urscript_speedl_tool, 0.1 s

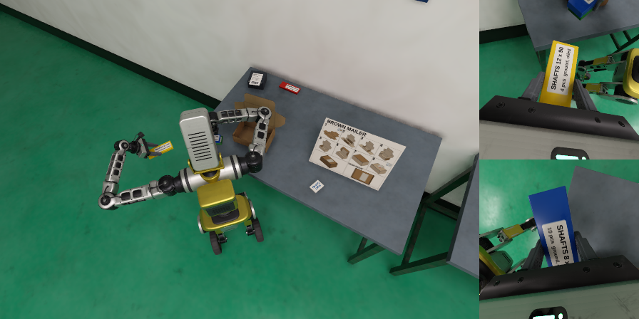R -305 1296 875, -26 96 3, 9 0 100, 56. L -598 1253 788, 60 74 30, 45 0 -89, 56. Base. Camera 1459, -8 87 49, 100 9 0

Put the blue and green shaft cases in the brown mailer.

speedl(in_tool([0.000, 0.000, 0.000, 0.00, 0.00, 0.00]), a=5) # right
rq_move(161) # right
speedl(in_tool([0.000, 0.000, 0.000, 0.00, 0.00, 0.00]), a=5) # left
rq_move(153) # left
set_base([0.003, 0.000, -0.06])
